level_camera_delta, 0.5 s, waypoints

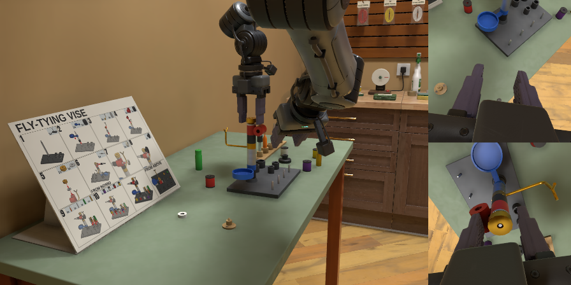R 99 226 1166, 0 100 0, -81 0 59, 45. L 155 226 912, -17 64 75, 98 0 22, 42. Base. Camera 424, -1 24 97, 100 3 0

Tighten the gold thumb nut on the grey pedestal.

R500500501500430500500 L500500500 B500500500
